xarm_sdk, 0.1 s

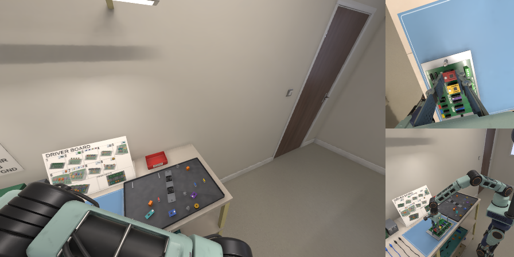R 425 486 52, 1 0 -100, 100 -2 1, 34. Base. Camera 0 94 742, 78 -38 -51, -44 -90 0
arm.set_servo_cartesian([424.9, 486.2, 51.8, 179.4, -0.3, 89.0])
arm.set_gripper_position(211)
base.move(0.0, 0.0, 0.0)

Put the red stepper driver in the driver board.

arm.set_servo_cartesian([427.7, 484.9, 44.2, 179.8, 0.1, 89.0])
arm.set_gripper_position(1)
base.move(0.1, 0.1, 0.0)
